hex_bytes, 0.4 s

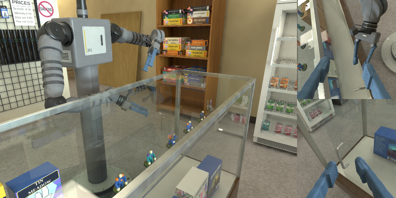R -24 490 1197, 86 50 13, 13 3 -99, 34. L -5 214 1283, -27 72 -64, -41 51 75, 64. Camera 1230, 0 32 95, 100 1 0

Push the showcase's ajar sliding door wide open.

7C864BAE5574592990C1F8008008008008008007C6
